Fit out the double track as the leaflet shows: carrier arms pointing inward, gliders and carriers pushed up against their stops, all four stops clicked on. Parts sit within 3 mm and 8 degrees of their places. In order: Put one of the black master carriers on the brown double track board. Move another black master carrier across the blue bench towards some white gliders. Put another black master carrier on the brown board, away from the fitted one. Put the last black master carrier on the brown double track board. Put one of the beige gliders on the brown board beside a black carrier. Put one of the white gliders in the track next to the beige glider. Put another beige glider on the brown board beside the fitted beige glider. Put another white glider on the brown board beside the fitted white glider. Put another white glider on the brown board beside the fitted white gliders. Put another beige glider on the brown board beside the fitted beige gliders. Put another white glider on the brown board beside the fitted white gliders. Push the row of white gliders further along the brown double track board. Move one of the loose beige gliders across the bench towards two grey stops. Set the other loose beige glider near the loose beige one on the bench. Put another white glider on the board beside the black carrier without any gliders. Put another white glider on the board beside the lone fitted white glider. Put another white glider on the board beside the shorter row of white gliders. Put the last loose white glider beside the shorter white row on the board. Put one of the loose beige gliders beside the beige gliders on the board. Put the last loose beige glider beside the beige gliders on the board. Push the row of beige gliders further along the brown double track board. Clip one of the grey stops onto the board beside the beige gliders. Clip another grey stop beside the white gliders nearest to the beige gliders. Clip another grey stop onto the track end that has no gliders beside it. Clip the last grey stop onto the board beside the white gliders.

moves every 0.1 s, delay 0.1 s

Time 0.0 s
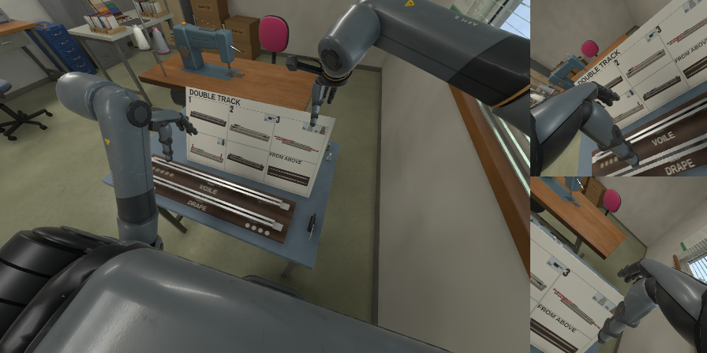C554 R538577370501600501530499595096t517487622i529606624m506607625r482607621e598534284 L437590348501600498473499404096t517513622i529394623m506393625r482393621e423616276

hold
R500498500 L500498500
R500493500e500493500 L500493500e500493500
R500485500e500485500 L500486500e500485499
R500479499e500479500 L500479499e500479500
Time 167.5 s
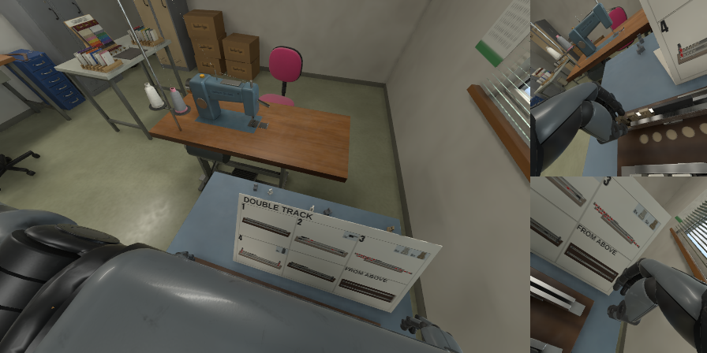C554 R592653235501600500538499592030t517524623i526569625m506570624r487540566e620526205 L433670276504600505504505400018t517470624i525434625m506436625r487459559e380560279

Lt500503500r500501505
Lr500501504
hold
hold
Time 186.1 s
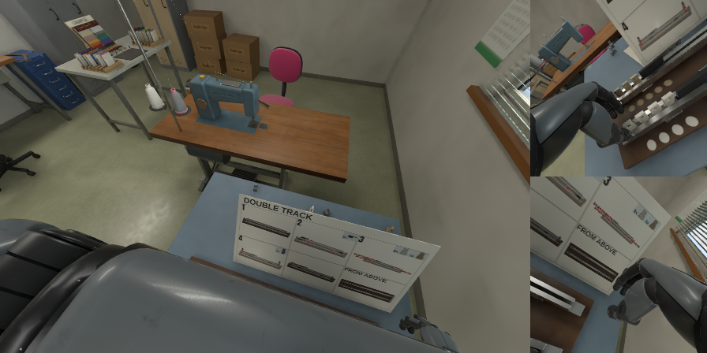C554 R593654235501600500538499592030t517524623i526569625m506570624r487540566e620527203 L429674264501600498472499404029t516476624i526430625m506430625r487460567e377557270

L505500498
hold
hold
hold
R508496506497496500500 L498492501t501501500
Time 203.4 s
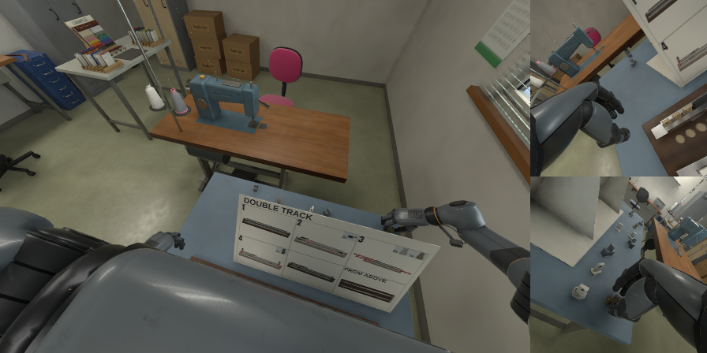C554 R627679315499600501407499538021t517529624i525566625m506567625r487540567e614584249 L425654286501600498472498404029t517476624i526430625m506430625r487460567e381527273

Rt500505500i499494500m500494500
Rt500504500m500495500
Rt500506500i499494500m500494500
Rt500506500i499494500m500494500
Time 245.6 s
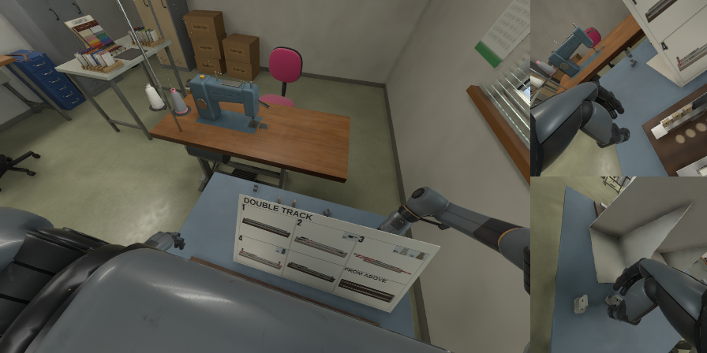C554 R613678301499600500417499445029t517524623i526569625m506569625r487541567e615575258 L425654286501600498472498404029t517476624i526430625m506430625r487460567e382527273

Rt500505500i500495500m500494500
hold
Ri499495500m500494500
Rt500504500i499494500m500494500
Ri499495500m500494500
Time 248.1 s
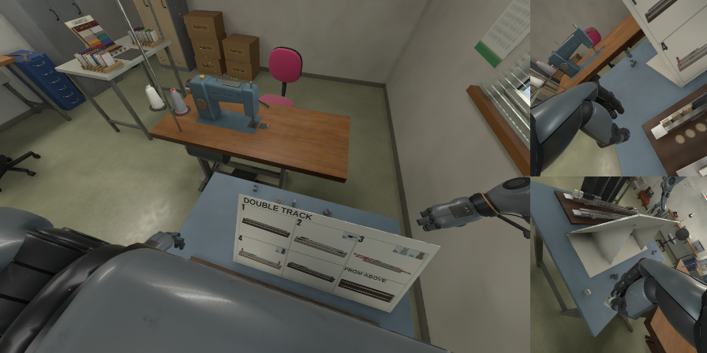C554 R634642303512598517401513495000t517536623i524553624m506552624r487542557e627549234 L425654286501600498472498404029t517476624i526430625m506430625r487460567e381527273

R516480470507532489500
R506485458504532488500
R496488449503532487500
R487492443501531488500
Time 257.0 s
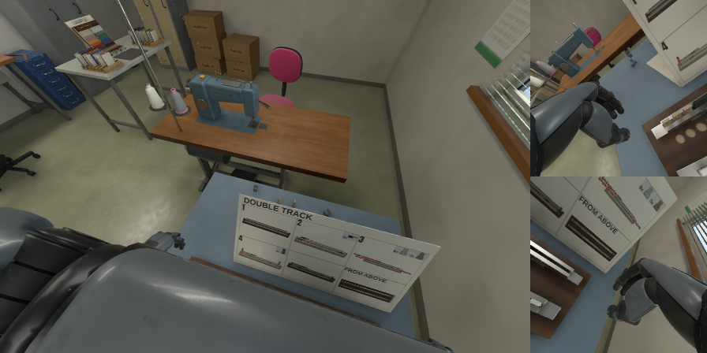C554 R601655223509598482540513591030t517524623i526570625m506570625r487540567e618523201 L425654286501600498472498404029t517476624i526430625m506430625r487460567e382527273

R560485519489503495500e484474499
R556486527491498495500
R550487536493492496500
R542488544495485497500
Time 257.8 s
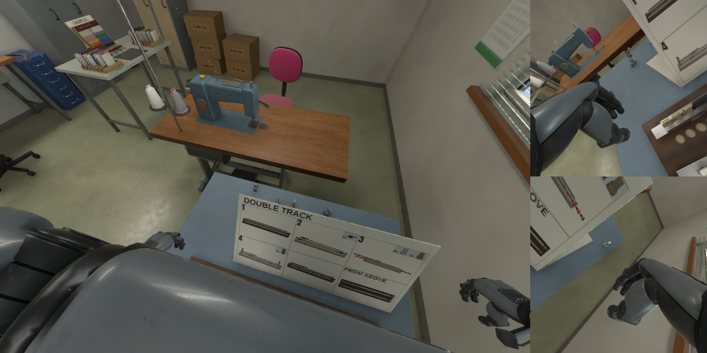C554 R639644258527592473507526596030t517524623i526570625m506570625r487540567e615515204 L425654286501600498472498404029t517476624i526430625m506430625r487460567e382527273

R510498560503469504500
R506500555502469505500
R502501553502469506500
R498504548503469507500
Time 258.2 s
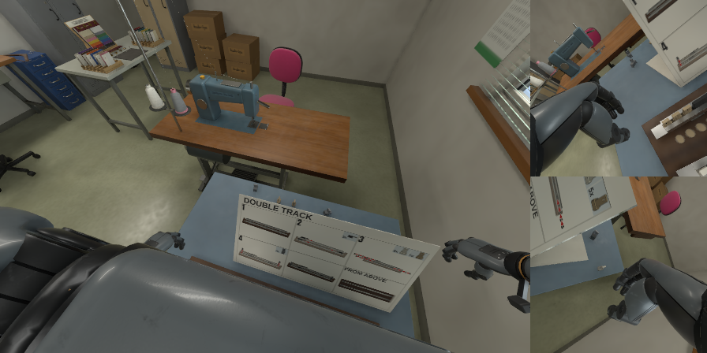C554 R641644279529595488466522592030t517524623i526570625m506570625r487540567e620526205 L425654286501600498472498404029t517476624i526430625m506430625r487460567e381527273

R495508541502469508500
R490514532501470510500
R486520524500470511500
R483526517499471512500
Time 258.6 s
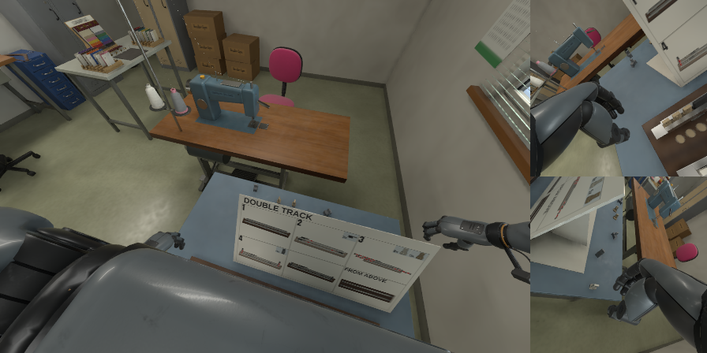C554 R637648295518598501427513567030t517524623i526570625m506570625r487540567e626543214 L425654286501600498472498404029t517476624i526430625m506430625r487460567e382527273

R482530513498473512500
R484533510497478510500
R488534508497484507500
R494528504498492503500
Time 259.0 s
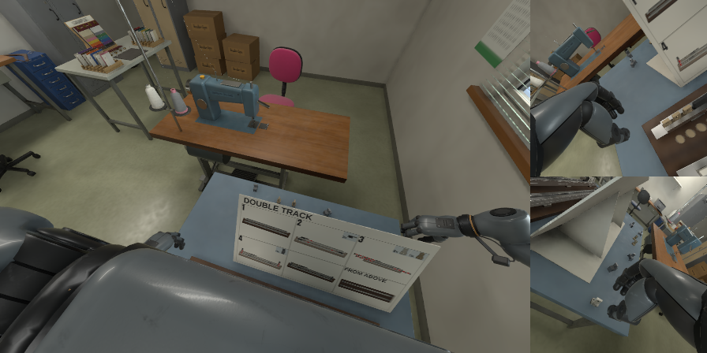C554 R628663300500600502406499533030t517524623i526570625m506570625r487540567e625567231 L425654286501600498472498404029t517476624i526430625m506430625r487460567e381527273

R498520501
R500510499
hold
hold
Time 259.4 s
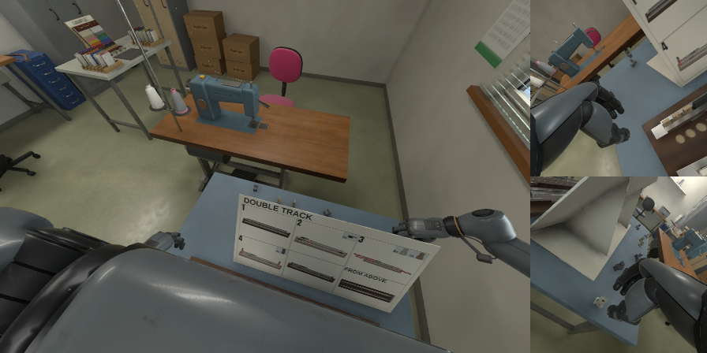C554 R628669301499600501405499531030t517524623i526570625m506570625r487540567e624571234 L425654286501600498472498404029t517476624i526430625m506430625r487460567e381527273

hold
hold
R499507497
R497514495
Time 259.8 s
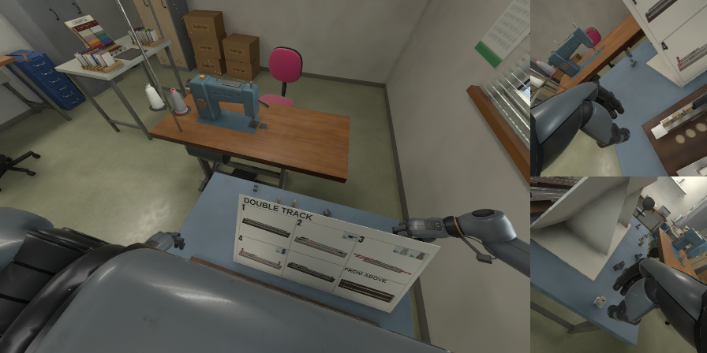C554 R628670300500600501405499531030t517524623i526570625m506570625r487540567e624572234 L425654286501600498472498404029t517476624i526430625m506430625r487460567e382527273

R496519494
R497520495
R498516496
R499510498
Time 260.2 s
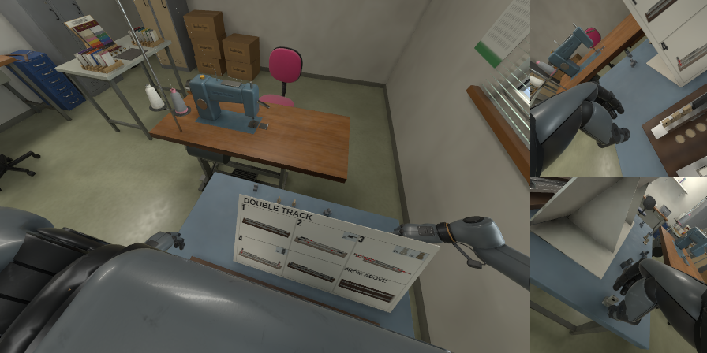C554 R626677298499600501405499531030t517524623i526570625m506570625r487540567e622575234 L425654286501600498472498404029t517476624i526430625m506430625r487460567e381527273

hold
R500501499
R500500500
hold
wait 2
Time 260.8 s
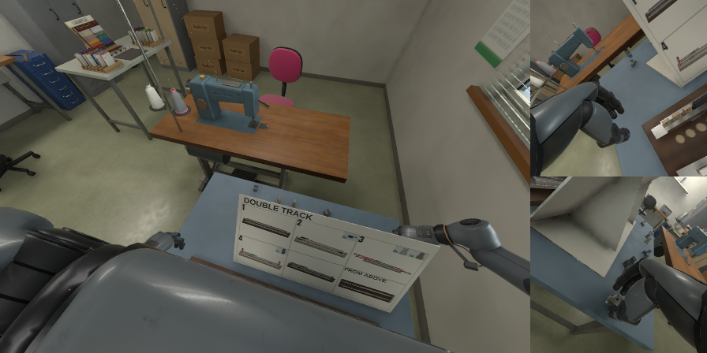C554 R626679298500600501405499531030t517524623i526570625m506570625r487540567e622577235 L425654286501600498472498404029t517476624i526430625m506430625r487460567e381527273

Rt500505500i499494500m500495500
hold
Ri499494500m500495500
Rt500504500i499493500m500495500
Ri499494500m500495500
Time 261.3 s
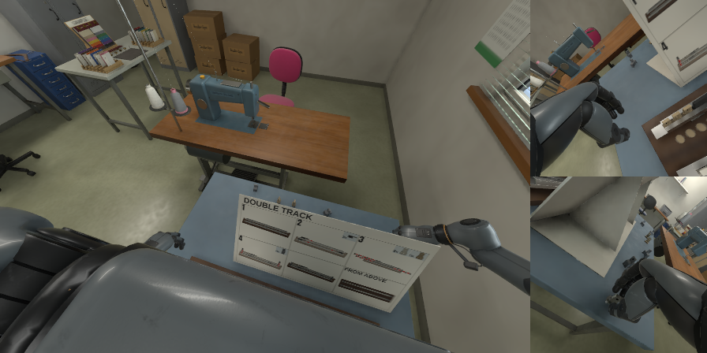C554 R626679298500600501405499531019t517528623i525563625m506564625r487540567e622577235 L425654286501600498472498404029t517476624i526430625m506430625r487460567e381527273

Rt500504500i499493499m500495500
Rt500504500i499493499m500495500
Rt500504500i499494500m500495500
Rt500504500i500495500m500495500
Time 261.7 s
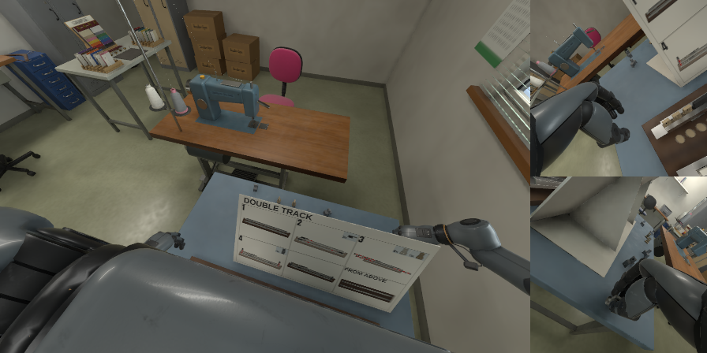C554 R626679298500600501405499531006t517533624i524554625m506557625r487540567e622577235 L425654286501600498472498404029t517476624i526430625m506430625r487460567e381527273

Rt500504500m500495500
R500494500t500502499m500499499
R500484500t501507498i500496498m500498498r500500498
R502470501t501512496i499494497m500496497r500500497
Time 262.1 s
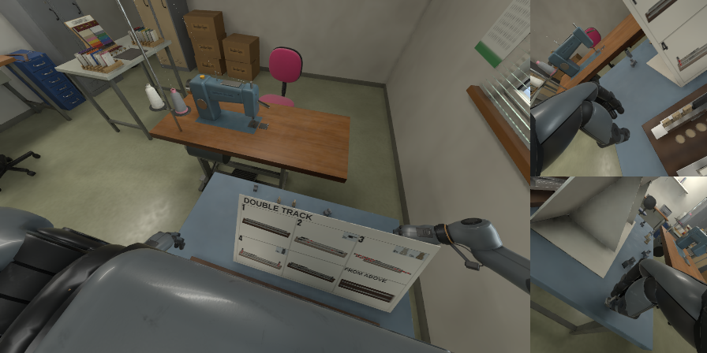C554 R626676298500600501405499531003t517534623i524552625m506555624r487540567e623575233 L425654286501600498472498404029t517476624i526430625m506430625r487460567e381527273

R503455500501501500500t501513496i499493498
R507446498501507497500i499493498m500495498r500500497
R513444496502516492500i499492497r500500497
R517450491503523488500r500500497
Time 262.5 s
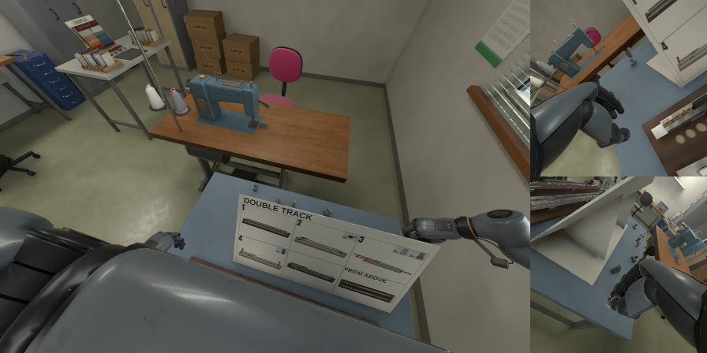C554 R629658298504600502408503538001t517536623i524552625m506555624r487541563e626563227 L425654286501600498472498404029t517476624i526430625m506430625r487460567e381527273

R516460486502527487500t502512496r500500497
R510471478500530487500
R502480467498531489500r500501497
R493488456496531492500
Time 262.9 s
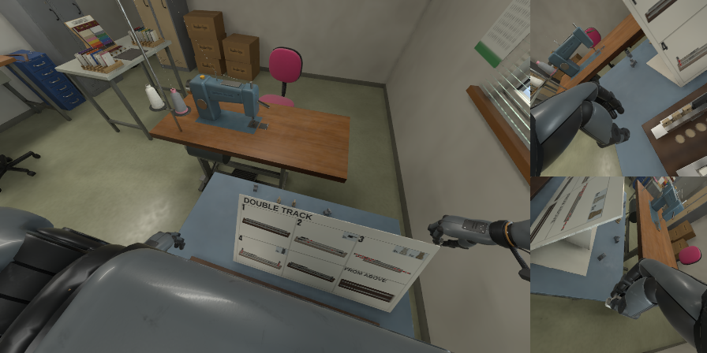C554 R636642291524597497433519572001t517536623i524552625m506554624r487541560e626540212 L425654286501600498472498404029t517476624i526430625m506430625r487460567e381527273

R486494448494531494500
R481499443494530496500r500501498
R478502441494530497500e479461496
R476504442494528499500e481465506
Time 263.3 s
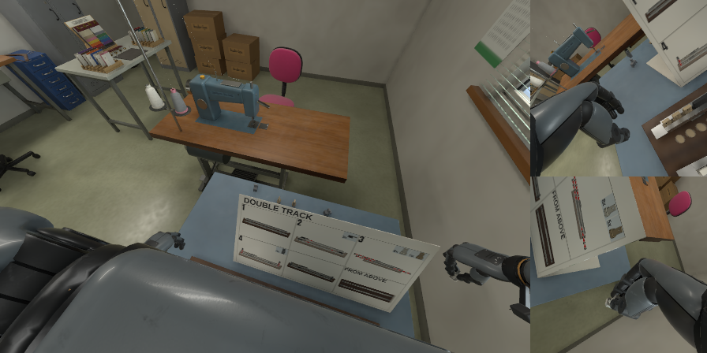C554 R629640265526593475480531593001t517536623i524552625m506554624r487542557e615515204 L425654286501600498472498404029t517476624i526430625m506430625r487460567e382527273

R474507442496527501500
R469509442498526502500
R465509445501523502500e491486508
R461511448504521503500
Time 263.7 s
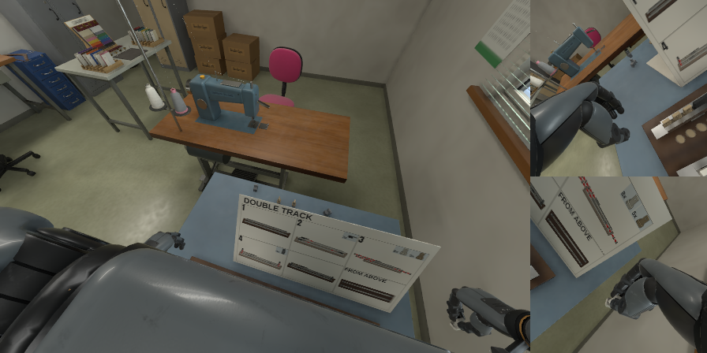C554 R618643243515593465511533594001t517536623i524552625m506554624r486542556e610507207 L425654286501600498472498404029t517476624i526430625m506430625r487460567e381527273

R458513454509518503500
R453517460513515502500
R448519465516512501500
R445521469518510501500
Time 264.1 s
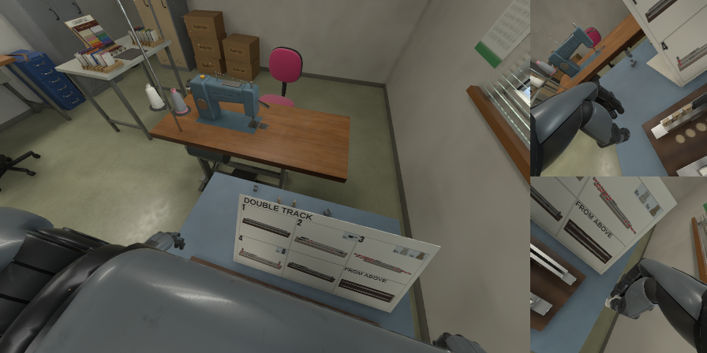C554 R599649225504597478534520592001t517536623i524552625m506554624r486542556e612510205 L425654286501600498472498404029t517476624i526430625m506430625r487460567e382527273

R445524473519509499500
R453529479516508498500
R468534488510505499500
R482534495505502500500
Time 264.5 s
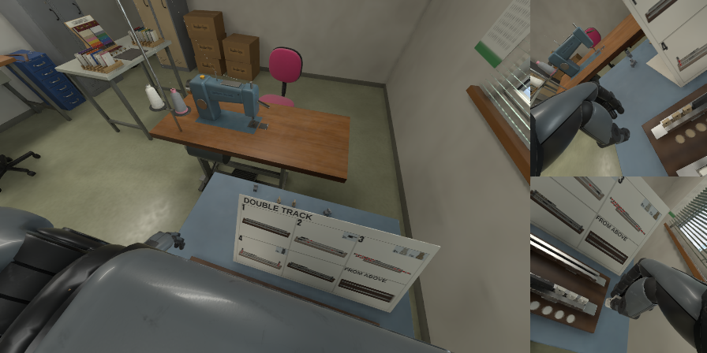C554 R578660215503600503545496589001t517536623i524552625m506554624r486542556e622541196 L425654286501600498472498404029t517476624i526430625m506430625r487460567e381527274

R492527500
R497516502
R499507501
hold
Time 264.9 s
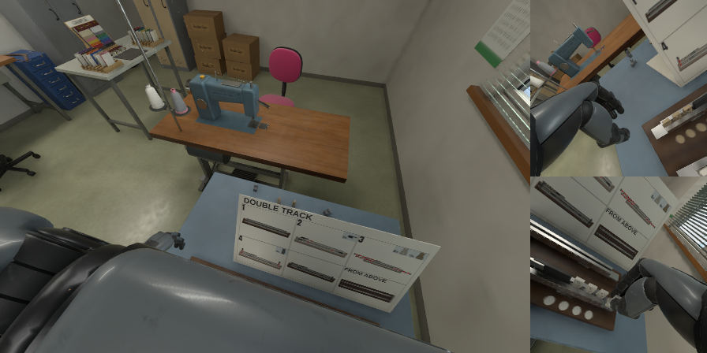C554 R574670215503600505546494588001t517536623i524552625m506554624r486542556e620558192 L425654286501600498472498404029t517476624i526430625m506430625r487460567e381527273

hold
hold
hold
R500500501500501500500
R500502502501502500500
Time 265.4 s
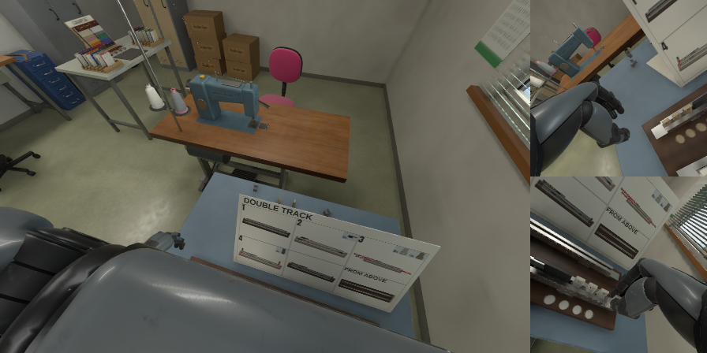C554 R575670215503600505546494588001t517536623i524552625m506554624r486542556e620558192 L425654286501600498472498404029t517476624i526430625m506430625r487460567e381527273

R500503502501502500500
R499502502
R498501501
hold
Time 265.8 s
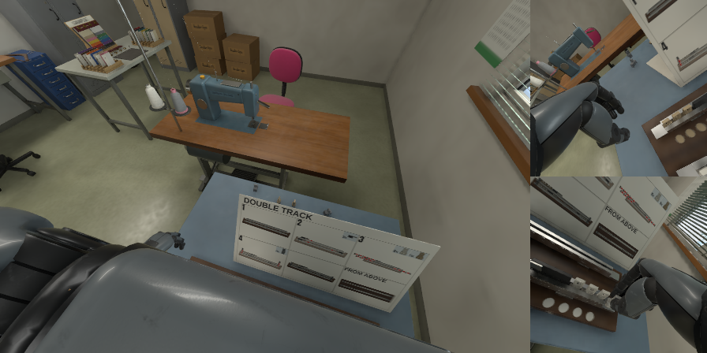C554 R574671216504600506548493587001t517536623i524552625m506554624r486542556e620560192 L425654286501600498472498404029t517476624i526430625m506430625r487460567e381527273

hold
R500500500
hold
Rt501506498i500496498m500498499
Rt501500500i500499500m500499500
Rt500499500i500501500m500501500
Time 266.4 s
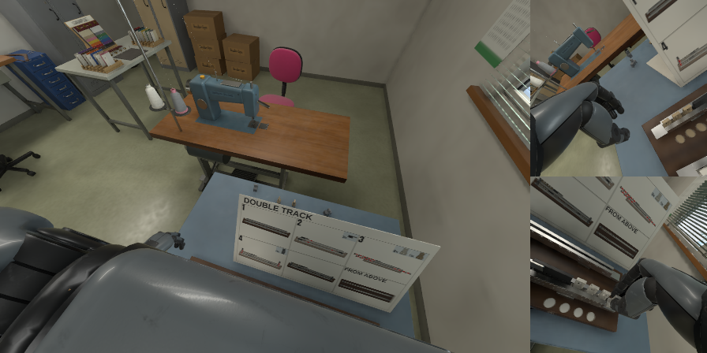C554 R574671216504600506548493587002t517535623i524552625m506555624r486542556e620560192 L425654286501600498472498404029t517476624i526430625m506430625r487460567e382527273

Rt500499500i500502500m500502500
Rt500498500i500502500m500503500
Rt500498500i500503500m500503500
Rt500492500i501512500m500509500r500499504
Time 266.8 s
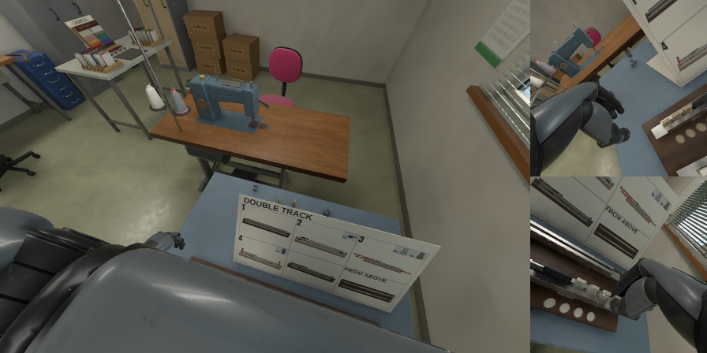C554 R574671216504600506548493587006t517533623i524555625m506557624r486542556e620560192 L425654286501600498472498404029t517476624i526430625m506430625r487460567e382527273

Rt500489500i501512499m500512500r500498506
Rt500492500i501512500r500498508
Rt500497500
Rr500500504
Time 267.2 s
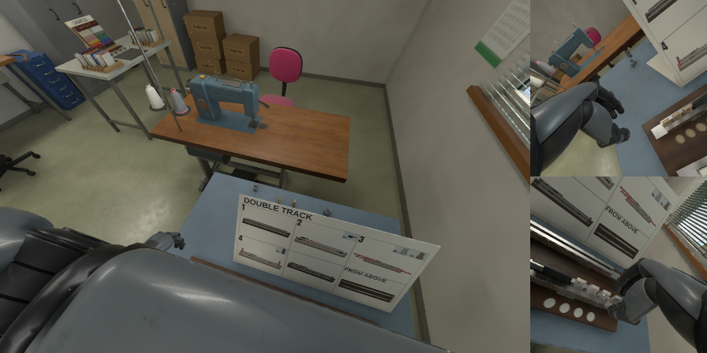C554 R574671216504600506548493587029t517524623i525569625m506569624r487540564e620560192 L425654286501600498472498404029t517476624i526430625m506430625r487460567e382527273

Ri500501500
R504500499500497501500
R511500497498491501500r500500501
R516502500496487501500
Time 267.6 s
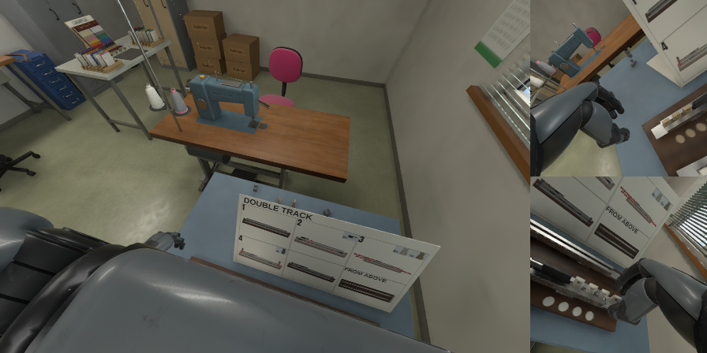C554 R575671215503600506545494589029t517524623i526569625m506569624r487540566e620559193 L425654286501600498472498404029t517476624i526430625m506430625r487460567e382527273

R518505507496488501500
R515507511497492501500
R508508510499496500500
R502506506
